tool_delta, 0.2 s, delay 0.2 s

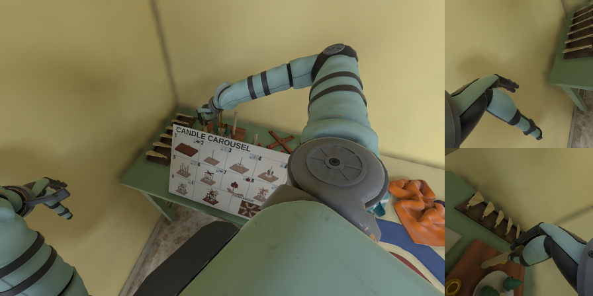R -61 456 501, -2 100 6, -84 -5 54, 6, tips 13 28 105, 20 45 105, 5 48 106. L -390 400 131, 0 100 0, 66 0 -75, 81, tips 13 10 103, 18 -89 104, 3 -90 105. Base. Head -41 49. Camera 627, 3 78 62, 100 -4 0

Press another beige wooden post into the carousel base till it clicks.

R500499515500500500494t499505498i500500500m500496498 L500500500500500500500 B500500500
